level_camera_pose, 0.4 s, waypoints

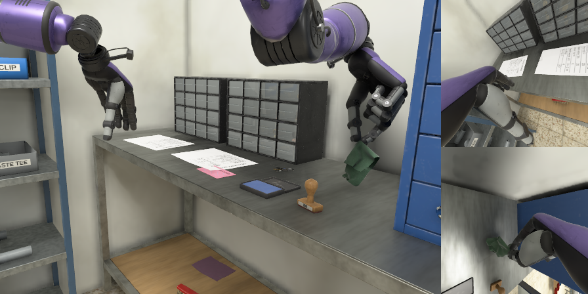R 398 171 933, -41 82 -39, 91 34 -25, 0, tips 26 71 216, 29 95 218, 12 78 110, -18 75 98, -39 73 89. L -347 199 1160, 0 100 0, -11 0 -99, 168, tips 26 19 216, 37 -182 218, 7 -183 219, -22 -184 213, -49 -181 180. Camera 1207, 0 22 98, 100 -1 0
R599543483459582461591534475000t500500500i500500500m500500500r500500500l500500500 L413550540500600500489500401168t500500500i500500500m500500500r500500500l500500500

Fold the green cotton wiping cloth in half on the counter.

R606543484468589466595527482001t502517494i503485495r500501499l501499500
